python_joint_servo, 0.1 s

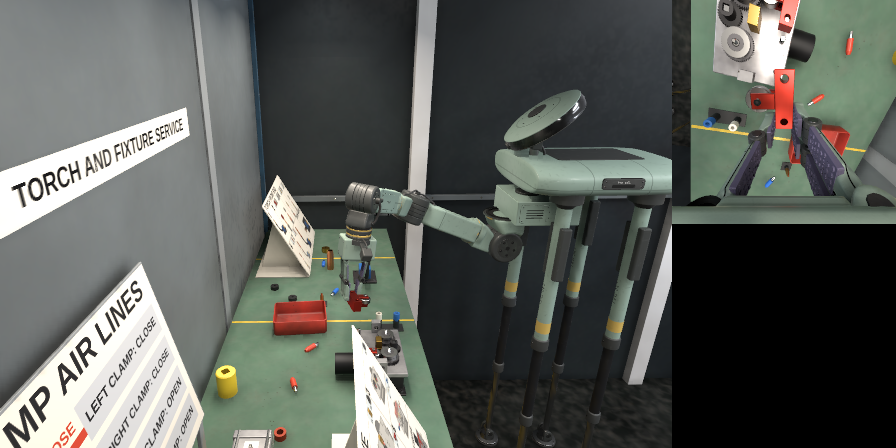R joints -6 114 -83 55 -77 101 -40, 746 385 166, 11 9 -99, 96 24 13, 20. Torso joints 615. Base. Camera 784 1392 730, 0 -94 -35, -100 0 -1
arm.servo_j([-0.109, 1.991, -1.455, 0.961, -1.348, 1.771, -0.692])
arm.gripper.move(0.020)
torso.move(0.615)
base.move(0.000, 0.000, 0.000)

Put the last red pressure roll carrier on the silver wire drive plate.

arm.servo_j([-0.321, 1.979, -1.532, 0.690, -1.358, 1.849, -0.606])
arm.gripper.move(0.010)
